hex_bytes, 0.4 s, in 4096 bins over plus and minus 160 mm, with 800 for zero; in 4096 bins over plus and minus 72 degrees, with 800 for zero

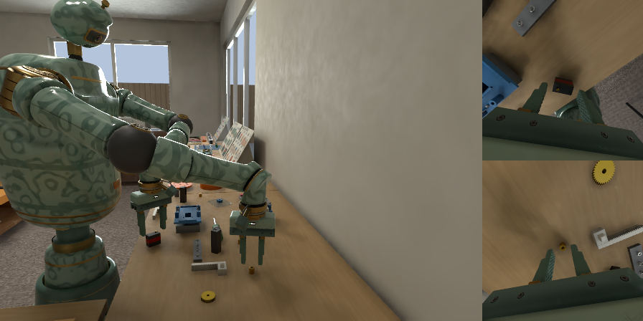R 31 395 686, 0 100 0, -100 0 10, 32. L -267 382 838, 0 100 0, -69 0 -72, 58. Base. Camera 1216, 0 20 98, 100 -1 0

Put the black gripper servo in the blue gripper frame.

800800800800800800B557FC7FC8928007FF807BF7800800800
